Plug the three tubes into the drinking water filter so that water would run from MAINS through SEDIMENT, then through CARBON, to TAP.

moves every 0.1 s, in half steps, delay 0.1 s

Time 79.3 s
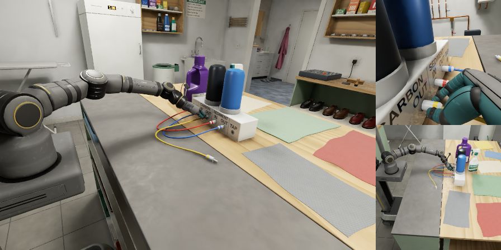C525 R524588461568564535545501411001t512530603i514550606m506538553e416545424

R498500496499498498500
R498500496
hold
Rt504516494i502482492
Rt504509497i501489496
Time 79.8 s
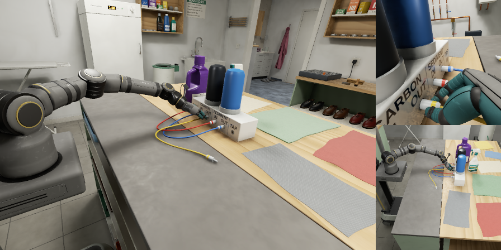C525 R523588461568564536546500411001t514530604i514550606m506538553e414545424

hold
hold
R503500501t502507498i501493498
R505498502t500501500i500499500
Rt500499500i500501500
Rt500499500i499501500
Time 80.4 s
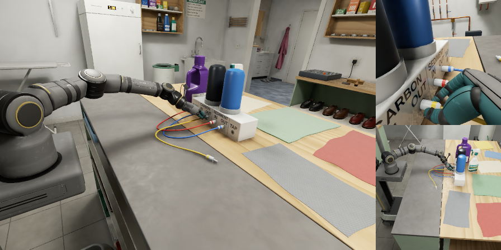C525 R524588461568564536546500411004t514528604i513551606m506538552e414545424

Rt500498500i499502500
R499498498t500498500i499502500
R486482491t500493500i500508499m500499502
R473466482t499494500i500507499m500500504
R462454470500506500500i500505499m500498505
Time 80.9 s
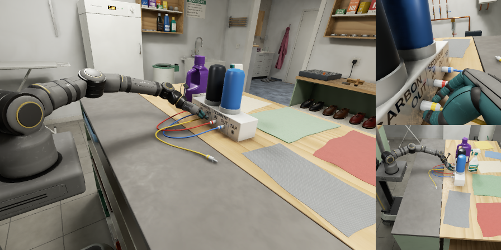C525 R523587461568564536546500411011t514523604i513556605m506537553e414545424

R461454459500512500500m500500507e449450506
R469462444500524500500
R480474434501534502500m499501504
R489482425501542502500
R493484420500546500500
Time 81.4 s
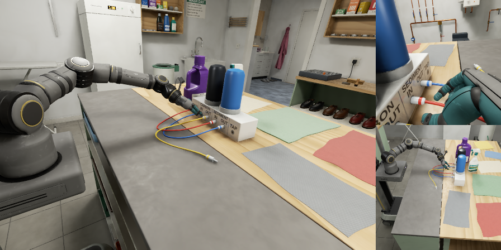C525 R516579450573564526533501406015t513520604i513559605m505537561e404536426

R495488420500546500500m500500501
R495490420498546501500
R495496420498546501500
R495498420498548501500
R495504420500548500500
